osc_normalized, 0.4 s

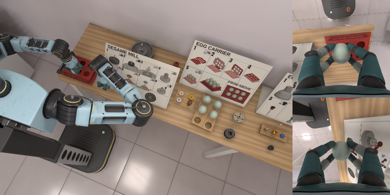R 329 -221 145, 0 0 -100, 99 -14 0, 25, tips 18 -21 131, 19 21 131, -19 23 131, -19 -22 131. L 347 -9 140, 0 0 -100, 14 99 0, 26, tips 19 21 131, 19 -22 131, -19 -22 131, -19 22 131. Base. Camera -40 -574 1235, 31 10 -95, 32 -95 0

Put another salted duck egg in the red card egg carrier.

[0.000, -0.006, -0.001, 0.000, 0.000, 0.000, 0.81, 0.000, 0.000, 0.000, 0.000, 0.000, 0.000, 0.000, 0.000, 0.000, 0.000, 0.000, 0.000, -0.001, -0.006, 0.000, 0.000, 0.000, 0.000, 0.79, 0.000, 0.000, 0.000, 0.000, 0.000, 0.000, 0.000, 0.000, 0.000, 0.000, 0.006, 0.000, 0.000, 0.053, 0.000]
